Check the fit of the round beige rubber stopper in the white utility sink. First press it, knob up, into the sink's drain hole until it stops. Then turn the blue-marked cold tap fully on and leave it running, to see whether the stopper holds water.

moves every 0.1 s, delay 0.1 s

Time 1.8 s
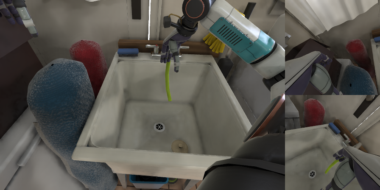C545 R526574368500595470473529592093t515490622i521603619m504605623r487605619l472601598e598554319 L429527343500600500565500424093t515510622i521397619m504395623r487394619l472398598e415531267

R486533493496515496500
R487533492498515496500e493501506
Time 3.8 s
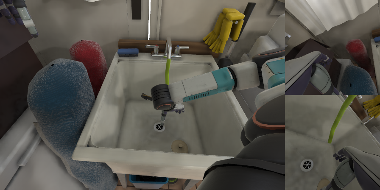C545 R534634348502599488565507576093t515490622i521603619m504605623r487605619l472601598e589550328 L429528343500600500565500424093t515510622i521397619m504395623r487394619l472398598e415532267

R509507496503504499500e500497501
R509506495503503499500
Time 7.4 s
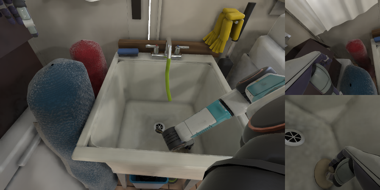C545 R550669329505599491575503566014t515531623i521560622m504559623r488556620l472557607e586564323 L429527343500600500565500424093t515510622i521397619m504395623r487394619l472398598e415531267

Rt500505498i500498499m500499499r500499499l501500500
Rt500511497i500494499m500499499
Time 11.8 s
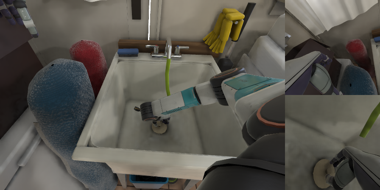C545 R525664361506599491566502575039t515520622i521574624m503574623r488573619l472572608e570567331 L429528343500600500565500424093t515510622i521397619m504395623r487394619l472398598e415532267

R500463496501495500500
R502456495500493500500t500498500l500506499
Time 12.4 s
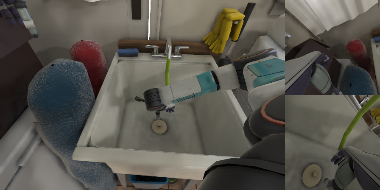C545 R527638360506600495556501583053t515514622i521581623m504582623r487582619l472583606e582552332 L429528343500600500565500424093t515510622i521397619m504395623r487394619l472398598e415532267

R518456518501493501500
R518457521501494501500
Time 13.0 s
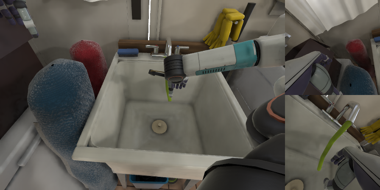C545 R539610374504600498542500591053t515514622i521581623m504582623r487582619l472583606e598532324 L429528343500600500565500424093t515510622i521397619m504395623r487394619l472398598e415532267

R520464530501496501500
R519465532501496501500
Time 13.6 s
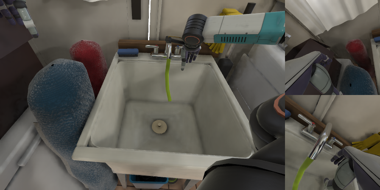C545 R551586396502600500533500595053t515514622i521581623m504582623r487582619l472583606e604523318 L429528343500600500565500424093t515510622i521397619m504395623r487394619l472398598e415532267

R513473538502496501500
R511478537501497501500
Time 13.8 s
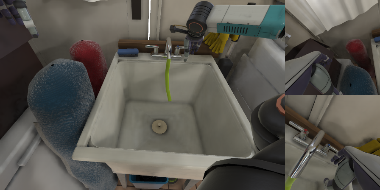C545 R555580404501600501530499596053t515514622i521581623m504582623r487582619l472583606e603523319 L429528343500600500565500424093t515510622i521397619m504395623r487394619l472398598e415532267

R507485534501498500500
R504493529501499500500
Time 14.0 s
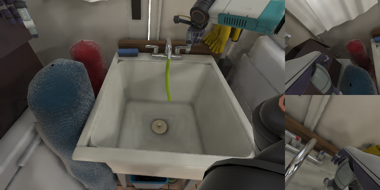C545 R557575413500600501527499596053t515514622i521581623m504582623r487582619l472583606e601525322 L429528343500600500565500424093t515510622i521397619m504395623r487394619l472398598e415532267

R502497521501499500500
R501499509
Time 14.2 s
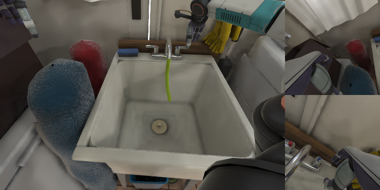C545 R558573421500600501526499597053t515514622i521581623m504582623r487582619l472583606e596529326 L429528343500600500565500424093t515510622i521397619m504395623r487394619l472398598e415532267

hold
hold
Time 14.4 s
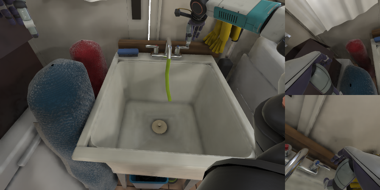C545 R558573422500600502525499597053t515514622i521581623m504582623r487582619l472583606e596529326 L429528343500600500565500424093t515510622i521397619m504395623r487394619l472398598e415532267

hold
R502509504
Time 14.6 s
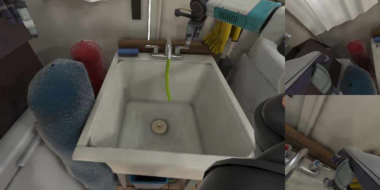C545 R558573422500600502526498597053t515514622i521581623m504582623r487582619l472583606e596529326 L429528343500600500565500424093t515510622i521397619m504395623r487394619l472398598e415532267

R503518507
R502522506
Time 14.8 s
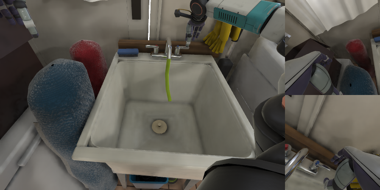C545 R559576423500600502526498597053t515514622i521581623m504582623r487582619l472583606e595530327 L429528343500600500565500424093t515510622i521397619m504395623r487394619l472398598e415532267

R501519501
R500511493
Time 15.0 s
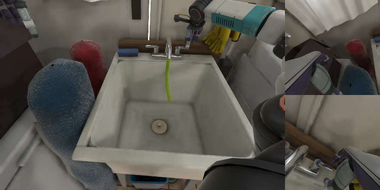C545 R559581424500600502525498597053t515514622i521581623m504582623r487582619l472583606e594531327 L429528343500600500565500424093t515510622i521397619m504395623r487394619l472398598e415532267

R500504487
R501501482
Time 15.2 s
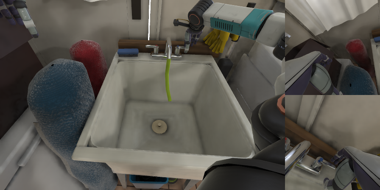C545 R559582423500600502525498597053t515514622i521581623m504582623r487582619l472583606e595531327 L429528343500600500565500424093t515510622i521397619m504395623r487394619l472398598e415532267

R500500478
R496499477
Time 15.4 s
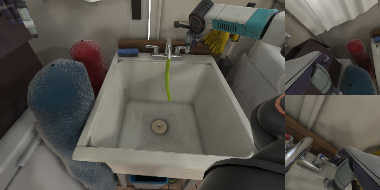C545 R559583420500600502526498597054t515514622i521582623m504583623r487582619l472583606e598529325 L429528343500600500565500424093t515510622i521397619m504395623r487394619l472398598e415532267

R492498478
R488498481i500497500
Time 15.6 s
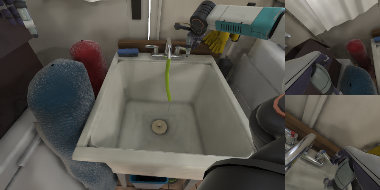C545 R558583415500600502526498597054t515514622i521584623m504582623r487582619l472583606e600526322 L429528343500600500565500424093t515510622i521397619m504395623r487394619l472398598e415532267

R486499485
R486499490i500496501
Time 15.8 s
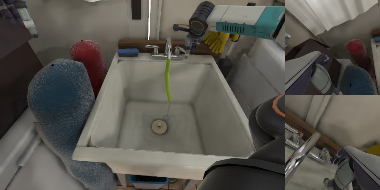C545 R555583410500600502526498597054t515514622i521584623m504582623r487582619l472583606e601525321 L429528343500600500565500424093t515510622i521397619m504395623r487394619l472398598e415532267

R488500493i500496501
R493500497
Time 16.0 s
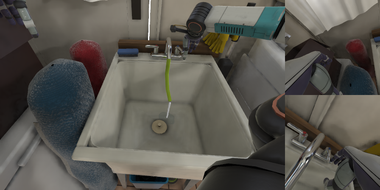C545 R553583408501600502526498597054t515514622i521583623m504582623r487582619l472583606e601525321 L429528343500600500565500424093t515510622i521397619m504395623r487394619l472398598e415532267

Ri501496500
Ri502495500
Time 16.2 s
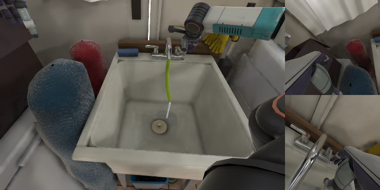C545 R552583407500600502526498597054t515514622i520583623m504582623r487582619l472583606e601525321 L429528343500600500565500424093t515510622i521397619m504395623r487394619l472398598e415532267

Ri502495500
R498499499t500496500i502499500m500503500r500504500l500503499
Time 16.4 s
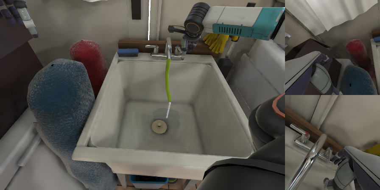C545 R552583407500600502526498596054t515514622i520583623m504582623r487582619l472583606e601525321 L429528343500600500565500424093t515510622i521397619m504395623r487394619l472398598e415532267

R500498501t500493500i502503500m500507500r500507500l500506498
R503494501t500490500i502508499m500510500r500510500l500508497
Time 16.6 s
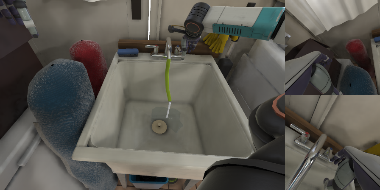C545 R552583407500600502526498596057t515512622i521584623m504583623r487584619l472585606e601525321 L429528343500600500565500424093t515510622i521397619m504395623r487394619l472398598e415532267

R507482497t500489500i502513498m500511500r500509500l500508497
R511471490t500489500i500515497m500511500r500511500l500508497e511491489
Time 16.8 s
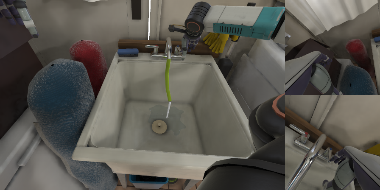C545 R552582408500600502526498597065t515507622i522586623m504588623r487589619l472589604e601525321 L429528343500600500565500424093t515510622i521397619m504395623r487394619l472398598e415532267

R511465478t500489500i499511497m500511500r500508501l500508496
R510464468t500490501i499508498m500510500r500510500l499508496
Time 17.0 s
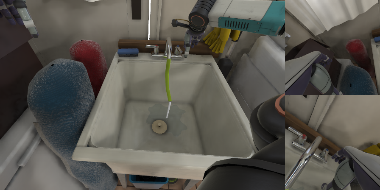C545 R555573404500600502526498597084t515498622i522598621m504597623r487597619l472595602e606521316 L429528343500600500565500424093t515510622i521397619m504395623r487394619l472398598e415531267

R508470461t500494500e519484473
R506477458
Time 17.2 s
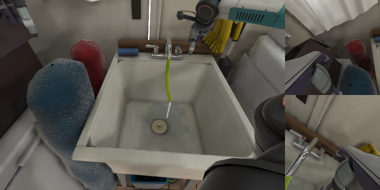C545 R557566397500600503526497597093t515491622i522602619m504604623r487603620l472600599e610517310 L429528343500600500565500424093t515510622i521397619m504395623r487394619l472398598e415531267

R503486462
R501492469
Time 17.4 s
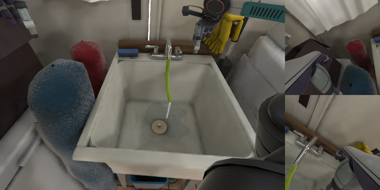C545 R558562388500600503526497597093t515491622i522603619m504605623r487605619l471602598e613515304 L429528343500600500565500424093t515510622i521397619m504395623r487394619l472398598e415532267

R500496483
R500499495
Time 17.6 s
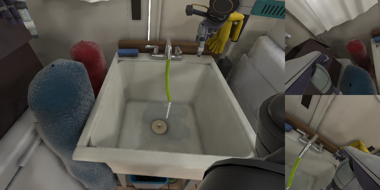C545 R558561382500600503526497597093t515491622i522604619m504605623r487605619l471602598e614514301 L429528343500600500565500424093t515510622i521397619m504395623r487394619l472398598e415532267

hold
hold
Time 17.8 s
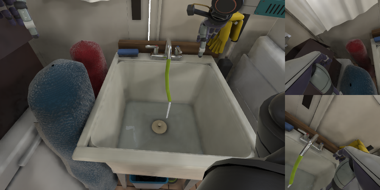C545 R558561381500600502526498597093t515491622i522604619m504605623r487605619l471602598e614514302 L429528343500600500565500424093t515510622i521397619m504395623r487394619l472398598e415532267

hold
hold
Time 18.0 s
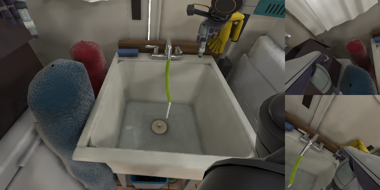C545 R558561381500600502526498597093t515491622i522604619m504605623r487605619l471602598e614514302 L429528343500600500565500424093t515510622i521397619m504395623r487394619l472398598e415532267

hold
hold
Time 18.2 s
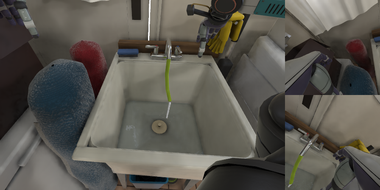C545 R558561381500600502526498597093t515491622i522604619m504605623r487605619l471602598e614514302 L429528343500600500565500424093t515510622i521397619m504395623r487394619l472398598e415532267

hold
hold
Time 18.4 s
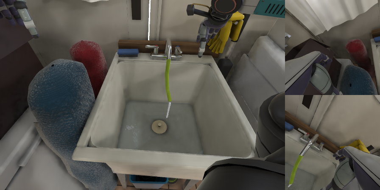C545 R558561382500600502526498597093t515491622i522604619m504605623r487605619l471602598e614514302 L429528343500600500565500424093t515510622i521397619m504395623r487394619l472398598e415532267

hold
hold
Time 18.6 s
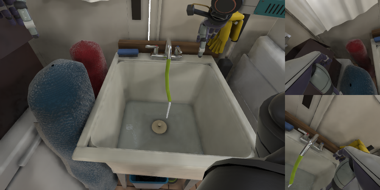C545 R558561382500600502526498597093t515491622i522604619m504605623r487605619l471602598e614514302 L429528343500600500565500424093t515510622i521397619m504395623r487394619l472398598e415532267

hold
hold
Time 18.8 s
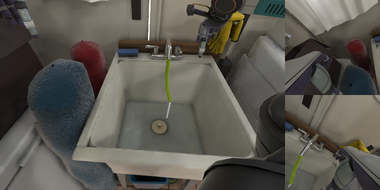C545 R558561382500600502526498597093t515491622i522604619m504605623r487605619l471602598e614514302 L429528343500600500565500424093t515510622i521397619m504395623r487394619l472398598e415532267

hold
hold
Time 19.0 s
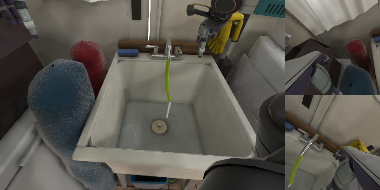C545 R558561382500600502526498597093t515491622i522604619m504605623r487605619l471602598e614514302 L429528343500600500565500424093t515510622i521397619m504395623r487394619l472398598e415532267

hold
hold
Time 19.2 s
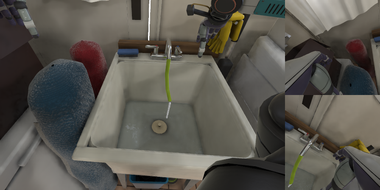C545 R558561382500600502526498597093t515491622i522604619m504605623r487605619l471602598e614514302 L429528343500600500565500424093t515510622i521397619m504395623r487394619l472398598e415532267

done
